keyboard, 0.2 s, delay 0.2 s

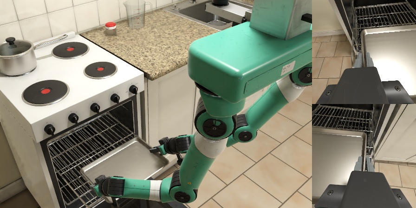R -14 1015 1024, -50 67 55, 75 1 67, 12. L -255 1014 816, -49 67 56, 75 -1 67, 12. Base. Camera 1643, 0 59 81, 100 0 0

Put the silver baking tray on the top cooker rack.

R> a1 f2 x12 L> f2 x12
